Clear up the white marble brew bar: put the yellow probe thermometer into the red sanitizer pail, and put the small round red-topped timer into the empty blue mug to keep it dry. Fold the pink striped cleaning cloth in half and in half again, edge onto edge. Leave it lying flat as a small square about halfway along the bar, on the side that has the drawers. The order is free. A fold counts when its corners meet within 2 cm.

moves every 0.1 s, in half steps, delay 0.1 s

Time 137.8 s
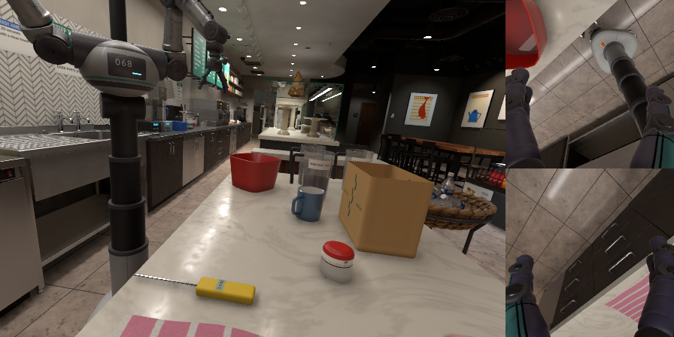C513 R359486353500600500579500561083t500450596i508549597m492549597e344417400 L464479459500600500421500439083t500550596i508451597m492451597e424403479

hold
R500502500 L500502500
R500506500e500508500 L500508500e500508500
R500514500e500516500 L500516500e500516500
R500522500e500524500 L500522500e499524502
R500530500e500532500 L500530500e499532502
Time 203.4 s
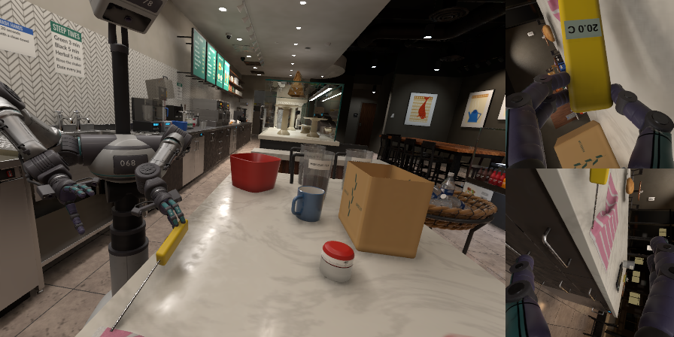C513 R418553359579537451532407480083t500450596i508549597m492549597e343503396 L465560364565539435496587549027t500519596i508481595m492483596e437525445

L500514503486500502500t500469480
L499512502486500502500
L500508500492502501500
L500504500
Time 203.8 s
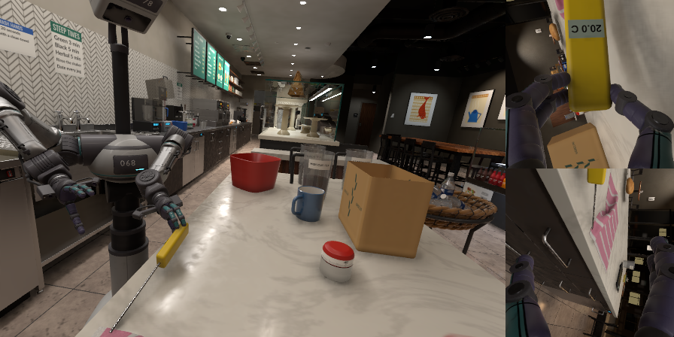C513 R418553359579537451532407480083t500450596i508549597m492549597e343503396 L465562364564532430495593537026t500518595i508481596m492482596e438526445

L499502502502500501500
L499500502
hold
hold
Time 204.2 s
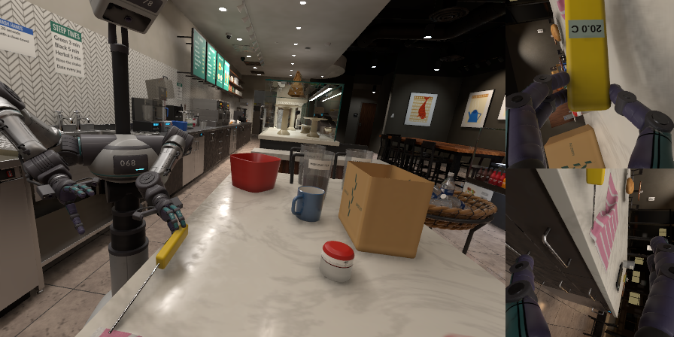C513 R418553359579537451532407480083t500450596i508549597m492549597e343503396 L465562364564532430494593537026t500518595i508480596m492482596e439525445

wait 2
Rt500507503i500496502m500496502
Rt500530507i500485505m500487505
Rt500551503i500469507m500472507
Rt500565490i500463505m500465505
Rt500552484m500467502
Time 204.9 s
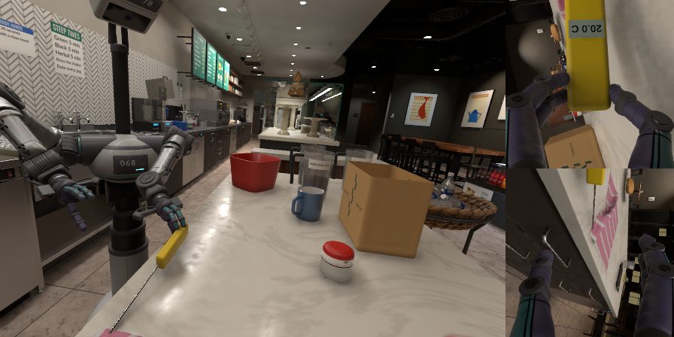C513 R418553359579537451532407480038t500483603i508532602m492534602e343503396 L465562364564532430494593537026t500518595i508480596m492482596e439525445

Ri500483500
hold
Rt500509494i500495499m500493499
Ri500494499m500491499
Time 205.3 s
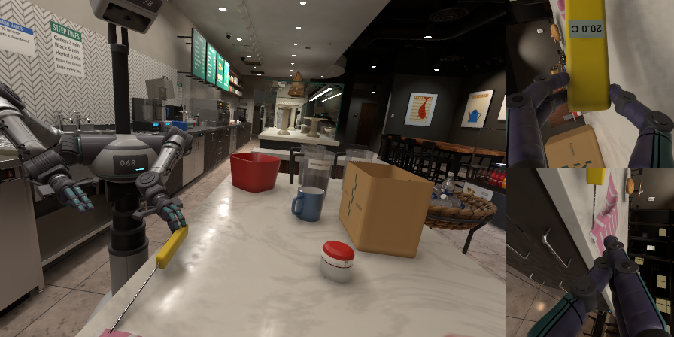C513 R418553359579537451532407480000t500515594i508517604m492516604e343503396 L465562364564532430494593537026t500518595i508480596m492482596e439525445

R500502500i500493499
R500510500i500490499m500493499e500512500 L500498500e496502502
R500520500m500491499e499522502 Le498506503
R499528502i500491499m500491498e499530502 Le498510506
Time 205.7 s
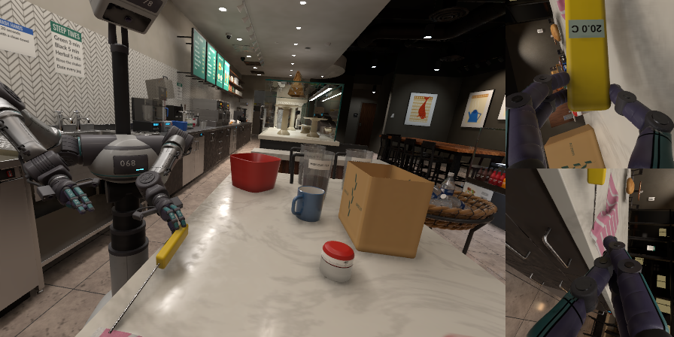C513 R418555359579537451532407480000t500515594i508516604m492516604e343505396 L465562364564532430494593537026t500518595i508480596m492481596e438526445

R500532500i500492499m500491498e500532500 Le500512507
R500534500i500491499m500492498e500536500 Le500516507
R500536500i500492499m500495499e500538500 Le500518507
R499534502i500492499e499536502 Le500518507
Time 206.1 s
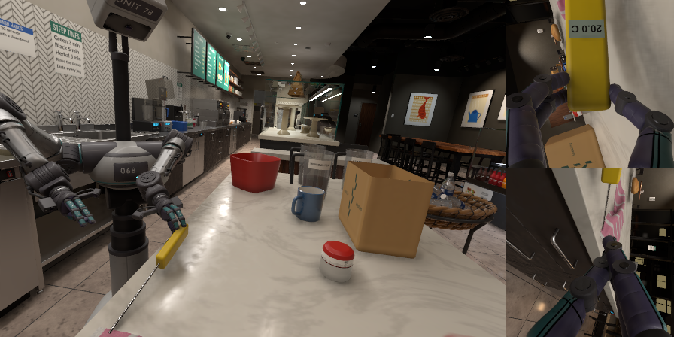C513 R418562359579537451532407480000t500515594i508516604m492514603e343513396 L465562364564532430494593537026t500518595i508480596m492481596e438530447

R500530500i500491499m500495499e500530500 Le498516506
R500522500e500524500 L502500501e499512504
R500514500e500514500 L500502503e500508503
Ri500492498 L499502502
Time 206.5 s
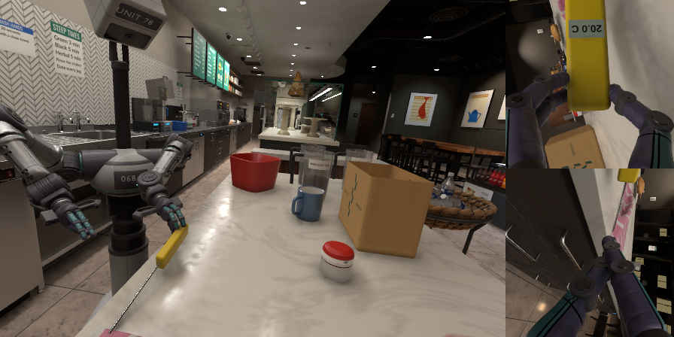C513 R418568359579537451532407480000t500515594i508515604m492514603e343518396 L465562364564532430494593537026t500518595i508480596m492481596e438532448

Rt500508494i500492498
Ri500492498m500495500
Ri500492498m500494500
Ri500493498m500495500
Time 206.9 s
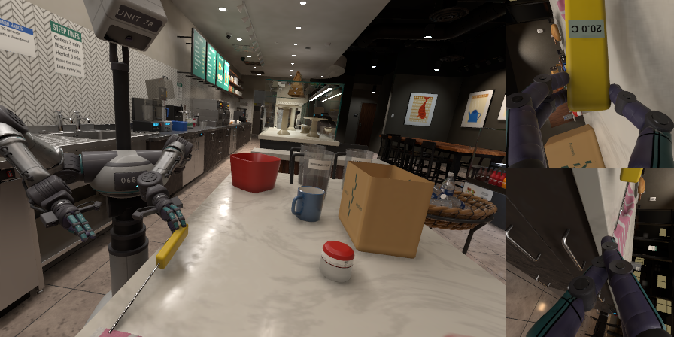C513 R418568359579537451532407480000t500514594i508514604m492515604e343518396 L465562364564532430494593537026t500518595i508480596m492481596e438532448

R500500500501502498500i500493498m500496500
R502496497508504493500t500510493i500494498m500495499 L499498502496498505500
R506494495515504486500i500494497 L499498502489496512500
R510490490521506481500t500510493 L499496502485494517500
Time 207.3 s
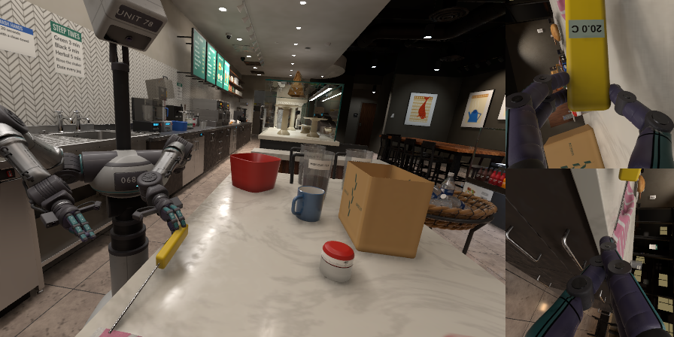C513 R418568359579537451528407476000t500514595i508513604m492514604e342519395 L465562365564531430491594534026t500518595i508480596m492481596e438532448

R511488488527510477500t500509494 L496496502482494521500t500472482i500528489m500523491
R511488488529510477500t500509494i500493498 L493498500484492525500
R511486488528510476500i500495499 L492502497488492526500t500473484i500529488m500525490
R512486487528510476500 L489506495494490528500
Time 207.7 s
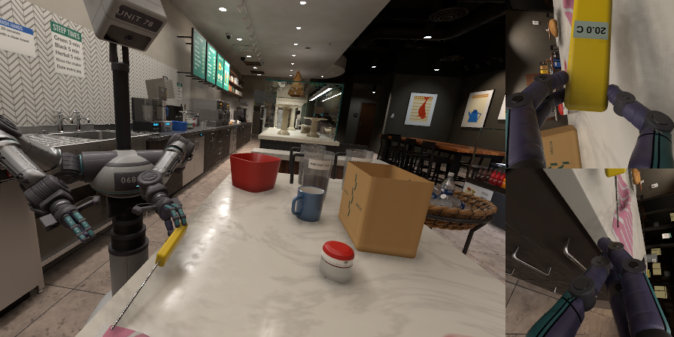C513 R421565357581534453512411457000t500515594i508512602m492514604e341523392 L464562364562533429475594522026t500517594i508479597m492480597e439532448

R514486488528510476500t500507495m500495499 L489508495498490530500
R516486485528510476500m500495499 L486510492498492530500
R519486484528510476500m500495498 L487508491499492529500
R522486484528510476500i500496499m500496498 L489508492500494524500
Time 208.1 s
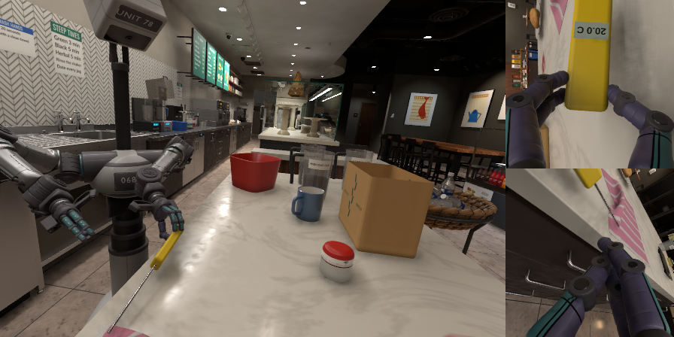C513 R424562353583529453493421439000t500514594i508512602m492514604e341527390 L461564363558544432454587517026t500517594i508480597m492480597e438536446

R525488483528508476500 L492506494499494519500
R526492484528508476500i500496500 L497502498499496512500
R527494483527510477500t500508494m500494498
R529494484527510477500
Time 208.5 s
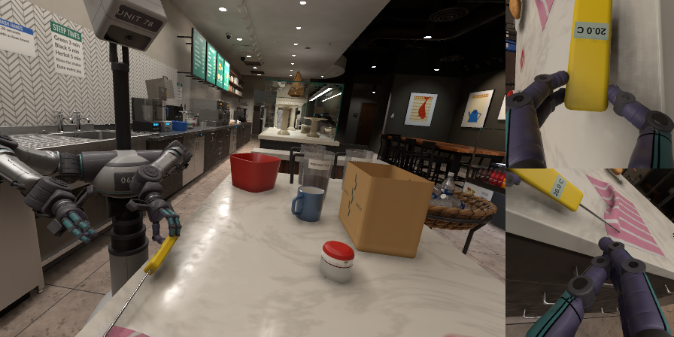C513 R430560350585524453476439425000t500516594i508513603m492513603e345532388 L460565362555551434443581515026t500517594i508480597m492480597e437538445

R532496484528510476500i500491498m500495499
R540500480528510476500t500507495i500494499
R548502478528510476500i500493499
R555504476528510476500i500495500
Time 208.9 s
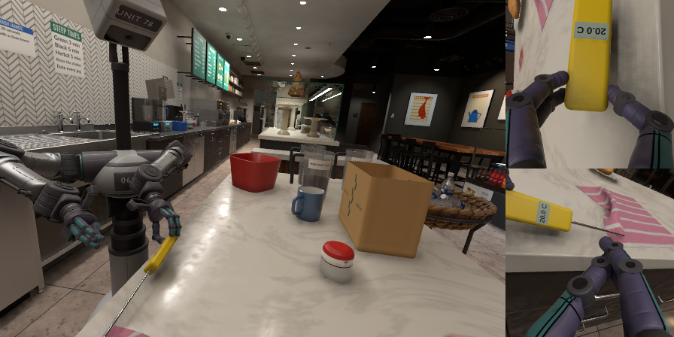C513 R438560346585520451461461417000t500516594i508513603m492513603e352538386 L460565362555551434443581515026t500517594i508480597m492480597e437538445

R560502472528510476500i500493499 Lt500473485i500529486m500525489
R564502470528510476500i500494499
R560504472527510477500i500494499
R549504477523508482500t500507495i500495499
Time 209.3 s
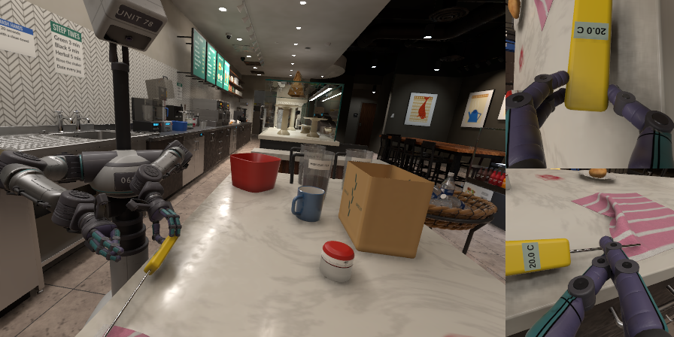C513 R451561340584516449450487414000t500516594i508513604m492513603e368546388 L460565362555551434443581515026t500517594i508480597m492480597e437538445

R537502483518506486500m500496500
R520498490509504491500
hold
hold
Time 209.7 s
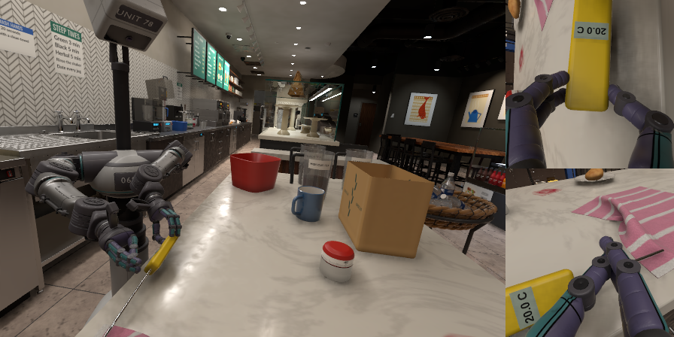C513 R457561337584514447447500415000t500516594i508513603m492513603e377550393 L460565362555551434443581515026t500517594i508480597m492480597e437538445

hold
Rm500494499
Ri500495500m500496500
R502502501m500494499 L498500499506504499500
R503508500m500495500 L500498497513506499500
R504512498i500495499m500496500 L500498497513506499500
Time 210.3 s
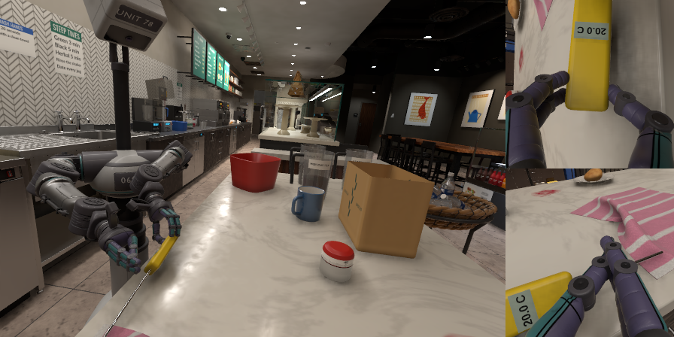C513 R457561337584514447447500415000t500515594i508514604m492513604e377550393 L460565362555552434443581516026t500517594i508480597m492480597e437538445

R504514498t500507495m500496500 L498498496
R503514500i500495499 L498498496
R504514498t500507495i500495499m500495499 L498498496
R503514500
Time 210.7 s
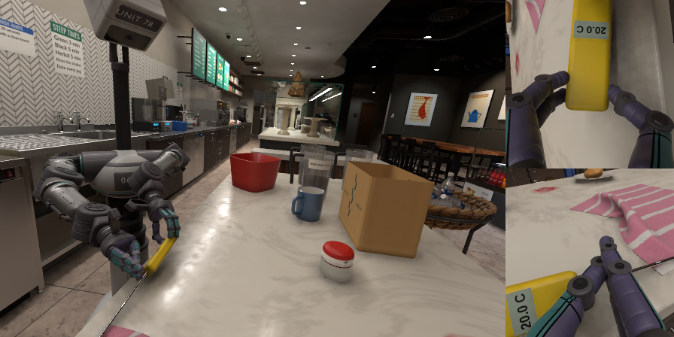C513 R458565336584514447447500415000t500514594i508513604m492513604e380554394 L460565361553556436444580522026t500517594i508480597m492480597e435541444

R502512501i500496499 L500498500
R500512500i500496498m500498499
R500512500i500496498m500496499
R500508503i500496498 L500498503
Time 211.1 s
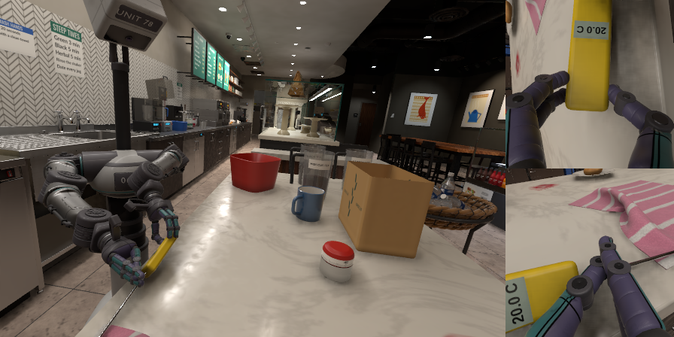C513 R459567336584514447447500415000t500514594i508513604m492512603e381556395 L460565360553556436444580522026t500517594i508480597m492480597e435541443

R498504506i500496498 L498498506
R499502509i500496498m500495500 L499498509
R497502510i500496497m500494499 L500498510
R499504512t500507495m500494499 L500498510
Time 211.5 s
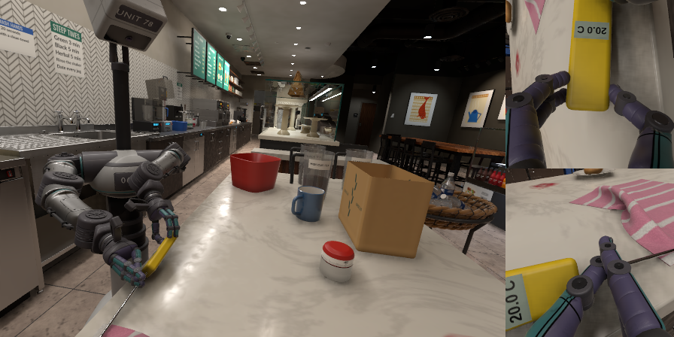C513 R459568337584514447447500415000t500514594i508513604m492513604e378555393 L460565362553556436444580523026t500518595i508480597m492481597e437538445

R500502510m500496500 L497498510
R500502510i500495497m500495500 L499498512
R497502510i500498499m500494499 L500498510
R497502510m500490498 L499496509
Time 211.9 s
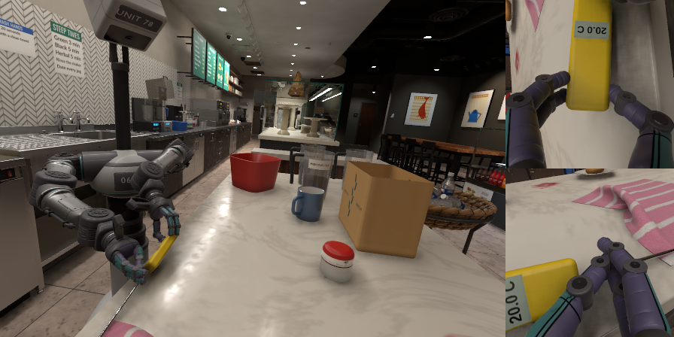C513 R458568339584514447447500415000t500515594i508511601m492514604e375555391 L460565364553555436444580522026t500518595i508480597m492481597e439536447

R499502512m500488497 L499498509
R499502512t500506496m500488497 L500498510
R499502512m500488496 L499498509
Rt500506496m500488496 L497498508t500473486
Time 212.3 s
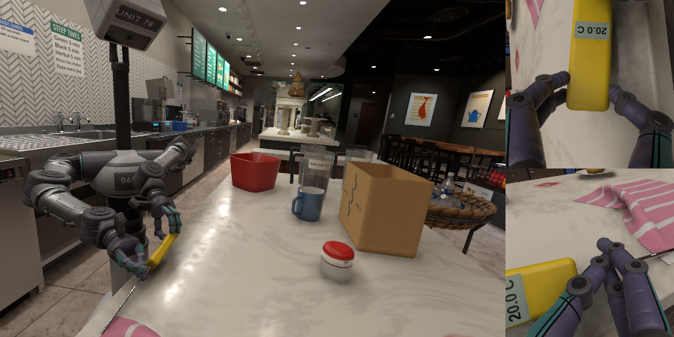C513 R458568341584514447447500416000t500515594i508511601m492512604e374554390 L459565365553555436444580522026t500518595i508481597m492481597e440534448

Ri500499500m500488495 L499498504
Rt500505496m500488495
Lt500472485
Ri500498500
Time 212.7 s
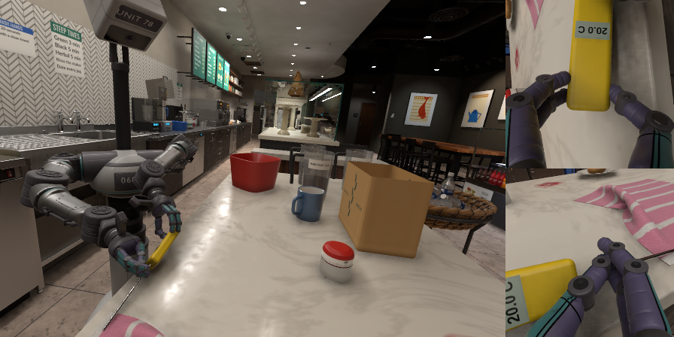C513 R458568342584514447447500415000t500516593i508512602m492509602e373554390 L459565366553556436444580523026t500518595i508481596m492481596e441533449

R501502506m500489497 L500498503
R503502510502500501500 L504498505
R506502512503500502500i500498500m500489496 L506498509
R509502514505500504500 L508498513
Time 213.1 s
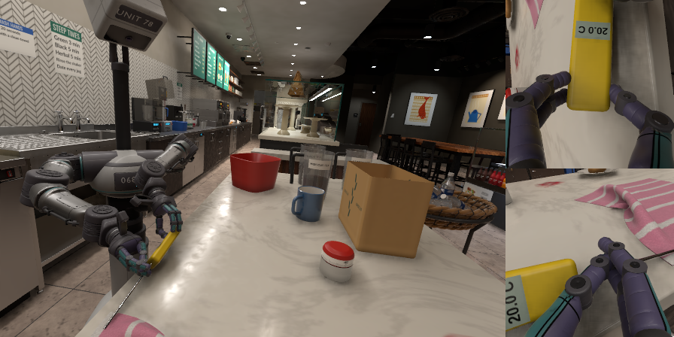C513 R458568343584515447447500416000t500516593i508512602m492509602e373554390 L460565367553556436444580523026t500518595i508481596m492481596e441532449

R510502517505500504500m500488496 L510498517
R510502520504500505500 L510498517
R510502520504500505500i500498500 L510498517
R510502517504500505500t500505497m500488496 L508498516
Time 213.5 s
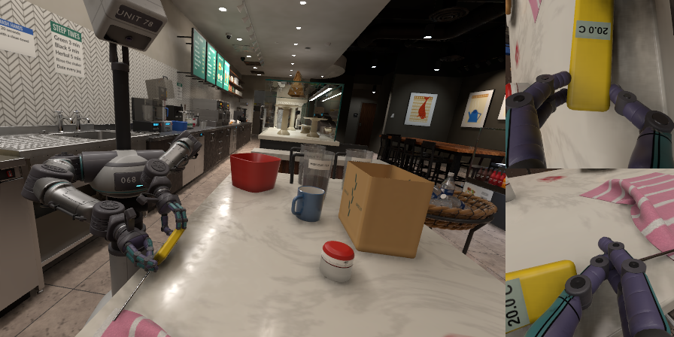C513 R461568347583519447446500416000t500516593i508512602m492508601e375550391 L462565371553556436444580523026t500518595i508481596m492481596e444529453

R510502517 L508498516
R510502520504498505500m500488495 L508498516
R509502519504500505500i500498500m500487498 L510498517
R510502517504500505500t500504497 L511498515
